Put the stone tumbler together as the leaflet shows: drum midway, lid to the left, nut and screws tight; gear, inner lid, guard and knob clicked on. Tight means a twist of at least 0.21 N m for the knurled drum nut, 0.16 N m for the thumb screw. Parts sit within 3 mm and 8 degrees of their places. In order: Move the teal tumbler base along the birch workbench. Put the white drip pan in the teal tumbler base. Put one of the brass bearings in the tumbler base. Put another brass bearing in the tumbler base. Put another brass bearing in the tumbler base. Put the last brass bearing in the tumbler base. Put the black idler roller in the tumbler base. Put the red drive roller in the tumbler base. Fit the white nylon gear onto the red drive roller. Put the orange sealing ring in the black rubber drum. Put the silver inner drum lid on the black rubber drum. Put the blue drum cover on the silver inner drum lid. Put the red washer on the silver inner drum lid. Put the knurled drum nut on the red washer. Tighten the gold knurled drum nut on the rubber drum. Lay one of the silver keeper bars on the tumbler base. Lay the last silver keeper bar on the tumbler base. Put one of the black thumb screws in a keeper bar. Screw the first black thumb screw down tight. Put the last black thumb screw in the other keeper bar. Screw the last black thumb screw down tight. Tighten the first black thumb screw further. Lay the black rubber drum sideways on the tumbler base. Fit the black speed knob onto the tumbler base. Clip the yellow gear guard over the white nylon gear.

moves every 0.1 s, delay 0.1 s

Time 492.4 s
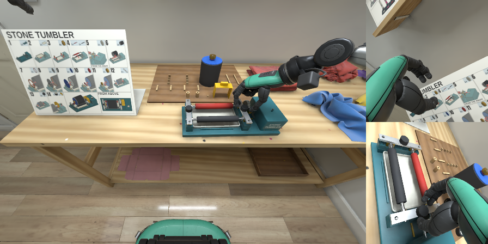C550 R554574331500600500421501562032t515523624i524570625m506570625r490540566l479540559e621521248 L416506344491587548515549414038t515480625i524427625m506427625r490460566l479461559e375516240 E500534

R500500499500500501500t500504500i500495500m500495500
hold
Rt500504500i500495500m500495500
Rt500498500i500495500m500495500
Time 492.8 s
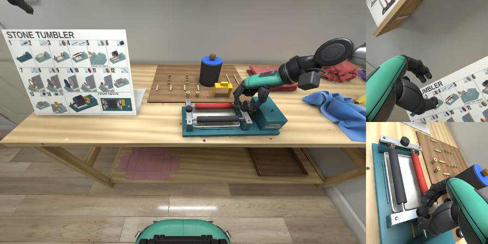C550 R554574331500600500421500561025t515526624i524565625m506565625r490540566l479540559e621521248 L416506344491587548515549414038t515480625i524427625m506427625r490460566l479461559e375516240 E500534

Rt500498500i500495500m500495500
Ri500495500m500495500
Ri500495500m500495500
R501500500500502500500i500497500m500495500
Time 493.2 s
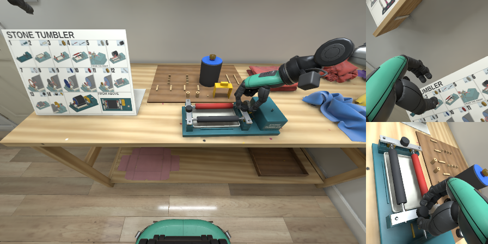C550 R554574331500600500421500561020t515524624i524559626m506559626r490540566l479540559e621521248 L416506344491587548515549414038t515480625i524427625m506427625r490460566l479461559e375516240 E500534

R501500500499516499500t501509498i499497498m500497498
R501501499499533499500t502518496i498493497m499494496r500500497l500500498
R500500499500545500500t503525493i497489496m499489494
R500500499500548500500t505523493i497489496r500500497l500500497e499499503
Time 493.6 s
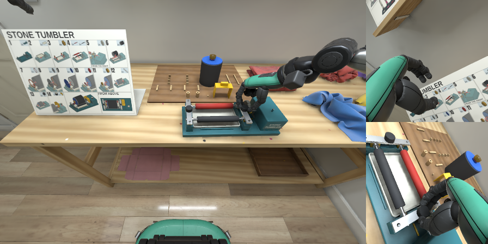C550 R554574331500600499442501582017t512527624i524558625m506559625r490540564l479540558e622521247 L416506344491587548515549414038t515480625i524427625m506427625r490460566l479461559e375516240 E500534

R500500500500543500500i497488495m499487494r500500497
R500500500500527500500t510522493r500500497l501501498
R501499500t513522493i498489496m499486493r500500497l501501498
hold
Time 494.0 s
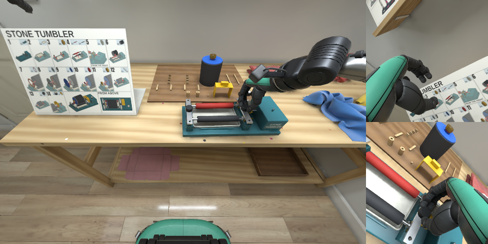C550 R554574331500600500487500599015t507528623i523556624m506560625r490540560l479540555e621520249 L416506343491587548515549414038t515480625i524427625m506427625r490460566l479461559e375516240 E500534

Rt515523493r500501497l500500498
R501500500500501499500
R501500500500511499500t515523493r500501498l500500498
R501500499499525500500
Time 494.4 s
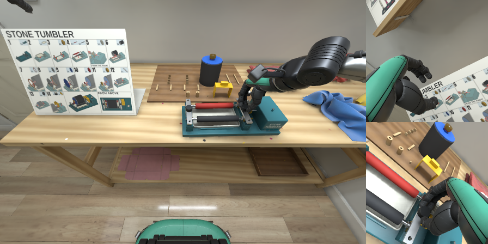C550 R554574331500600500492500600015t508528623i524557625m506559625r490541558l479541553e621520250 L416506343491587548515549414038t515480625i524427625m506427625r490460566l479461559e375516240 E500534

R500500500499524500500t516523493r499501498l500501498
R500500500500513500500
Rt518522493i497489496r500501499
hold
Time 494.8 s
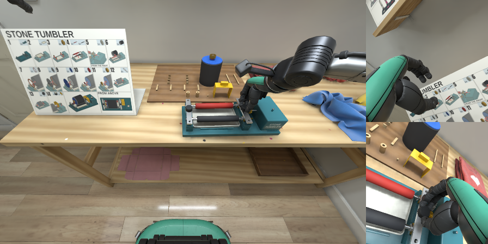C550 R554574331500600500513500599014t508529623i524556625m505559625r490542556l478541551e619518253 L416506344491587548515549414038t515480625i524427625m506427625r490460566l479461559e375516240 E500534

Rt519523492r500501500
R500500499499505499500
R500500499499516499500
R500500500500523500500i496488494
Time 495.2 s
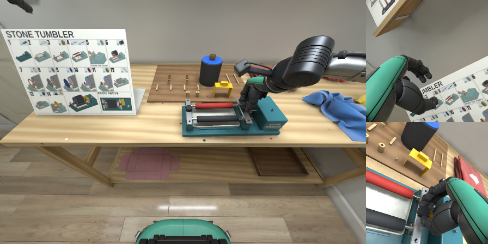C550 R554574331500600499517501599014t508529623i525557625m505559625r490543556l478541551e618518253 L416506344491587548515549414038t515480625i524427625m506427625r490460566l479461559e375516240 E500534

R500500500500518500500
hold
hold
R501500499500514500500
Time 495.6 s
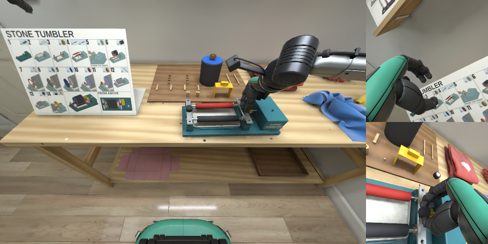C550 R554574331500600499535500594014t506529623i523556624m505560625r490543556l478541551e616516258 L416506343491587548515549414038t515480625i524427625m506427625r490460566l479461559e375516240 E500534

R501500499500524500500
R501500499500521499500i498489496m500484493
hold
Ri498492497m499482492
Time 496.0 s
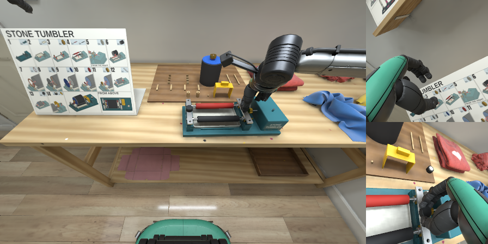C550 R554574331501600500555500584013t517530624i524553624m507561626r490543556l478541551e612514263 L416506343491587548515549414038t515480625i524427625m506427625r490460566l479461559e375516240 E500534

Rt509521493m498481491
R502499496499501500500t492511496i498495498m499487494
R501499495t491509497i498492497m500486494
Rt491509497
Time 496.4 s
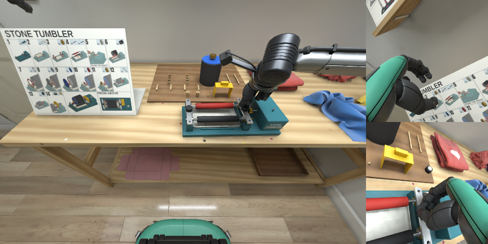C550 R554573332500600500556500583000t527543620i522553624m507558625r490543556l478541551e611514263 L416506343491587548515549414038t515480625i524427625m506427625r490460566l479461559e375516240 E500534

R501499495
R501496495
R501493495
R501490495
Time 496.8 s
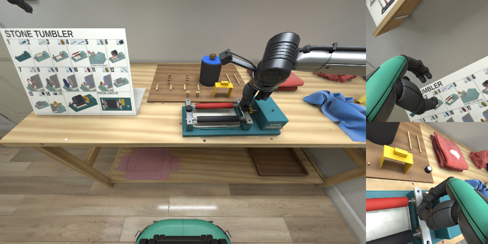C550 R554573331501600500556500583000t527543620i522553624m508558626r490543556l478541551e611514263 L416506343491587548515549414038t515480625i524427625m506427625r490460566l479461559e375516240 E500534

R500485495t492506497i499494497m498489494l500500501
R500480495t492495501i501503500m498498497r500499502l501499503e500491496
R497481495500496500500t490483504i501514501m499510499r500498505l501498507
R492485498500491500500t493480504i501517501m500518502r500498509l500499504
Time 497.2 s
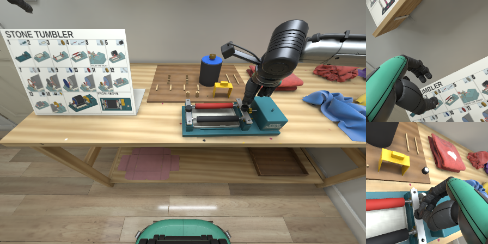C550 R553567331501600500555500584005t519538622i523558624m506558623r490541559l479540554e611512263 L416506344491587548514549414038t515480625i524427625m506427625r490460566l479461559e375516241 E500534

R488492500500486500500m500514502
R485496501500482500500l500500502
R484499499500480500500
R483499499500480501500r500500501
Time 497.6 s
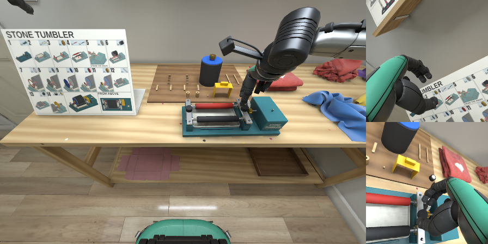C550 R548565331501600499534500594033t515523624i524571625m506571625r490540566l478540558e612512261 L416506344491587548515549414038t515480625i524427625m506427625r490460566l479461559e375516240 E500534

R483499499500480501500l500500501
R483500499500480500500e502501498
R484500499500480500500e502499497
R484499500501480501500l501500501
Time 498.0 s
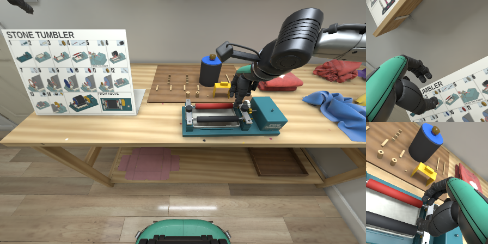C550 R542565331501600499510501599034t515522624i524571625m506571625r490540566l478540559e613513261 L416506344491587548515549414038t515480625i524427625m506427625r490460566l479461559e375516240 E500534

R484499500500480501500
R483499499500480500500
R483500499500480500500l500499500
R483500499501480501500
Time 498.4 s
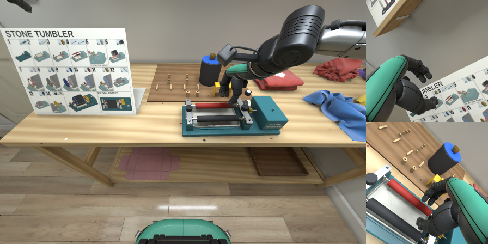C550 R534565330501600499478501598034t515522624i524571625m506571625r490540566l479539559e613514261 L416506343491587548515549414038t515480625i524427625m506427625r490460566l479461559e375516240 E500534

R484499499500480501500
R484500499500480501500
R484499500500480500500e496499505
R483500500500480500500e494498507
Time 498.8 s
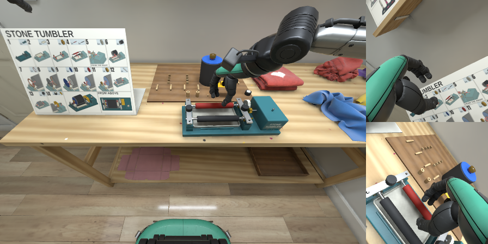C550 R527565330501600499451501587034t515522624i524571625m506571625r490540566l479539559e612514263 L416506343491587548515549414038t515480625i524427625m506427625r490460566l479461559e375516240 E500534

R483499500500480500500
R483500499500480501500
R484500499501480501500
R484501499501480501500
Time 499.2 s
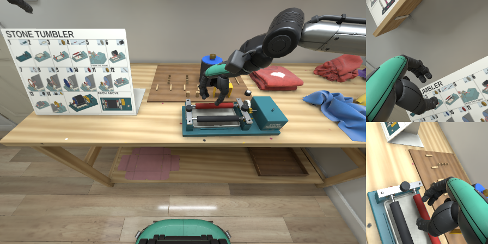C550 R521565330501600500431501573034t515522624i524571625m506571625r490540566l479539559e610515266 L416506343491587548515549414038t515480625i524427625m506427625r490460566l479461559e375516240 E500534

R483501499500480500500
R483503500500481500500
R483503500500481500500
R484503500500480500500e488504513
